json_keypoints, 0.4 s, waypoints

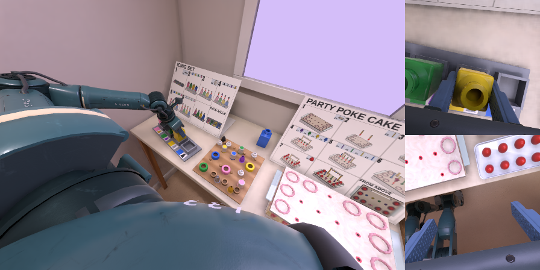R 300 -361 293, 0 0 -100, 0 -100 0, 110. L 392 425 71, 33 -5 -94, -16 -99 0, 45. Base. Head 38 46. Camera 93 50 534, 55 43 -72, 62 -79 0
{"right": {"points": [300.2, -360.9, 412.7, 300.2, -295.9, 292.8, 300.2, -425.9, 292.7]}, "left": {"points": [352.5, 431.0, 183.5, 387.1, 392.8, 70.4, 397.7, 456.6, 70.6]}, "base": [0.0, 0.0, 0.000], "head": [0.664, 0.804]}

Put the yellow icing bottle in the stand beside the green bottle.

{"right": {"points": [300.3, -361.0, 412.7, 300.3, -295.9, 292.7, 300.3, -425.9, 292.7]}, "left": {"points": [353.9, 430.8, 183.5, 387.2, 385.2, 70.4, 400.4, 463.9, 70.7]}, "base": [0.0, -0.2, 0.000], "head": [0.662, 0.804]}
